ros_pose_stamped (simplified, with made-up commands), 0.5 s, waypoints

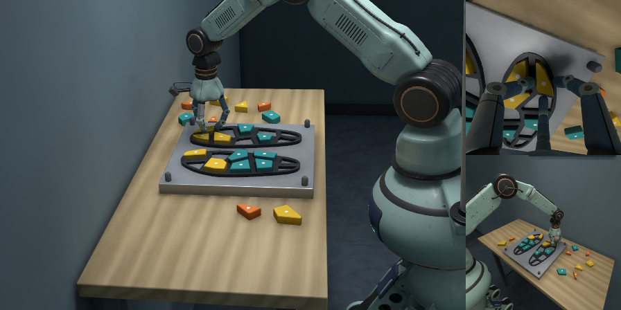R 513 -277 59, 2 0 -100, -20 -98 0, 35, tips 0 -25 146, 23 13 146, -22 13 146. Base. Camera 235 1233 784, 12 -87 -47, -99 -12 -4
pose: {position: {x: 0.5130, y: -0.2766, z: 0.0594}, orientation: {x: -0.995, y: 0.102, z: -0.012, w: 0.001}}
gripper: {position: 0.0350}
thumb: {thumb_x: 0.0000, thumb_y: -0.0246, thumb_z: 0.1456}
index: {index_x: 0.0227, index_y: 0.0133, index_z: 0.1460}
middle: {middle_x: -0.0221, middle_y: 0.0129, middle_z: 0.1461}
base: {forward: 0.0000, left: 0.0000, turn_left: 0.000}

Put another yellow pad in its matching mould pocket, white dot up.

pose: {position: {x: 0.5126, y: -0.2765, z: 0.0849}, orientation: {x: -0.995, y: 0.102, z: -0.012, w: 0.001}}
gripper: {position: 0.0374}
thumb: {thumb_x: 0.0000, thumb_y: -0.0276, thumb_z: 0.1466}
index: {index_x: 0.0229, index_y: 0.0132, index_z: 0.1459}
middle: {middle_x: -0.0227, middle_y: 0.0133, middle_z: 0.1462}
base: {forward: -0.0001, left: 0.0000, turn_left: 0.000}
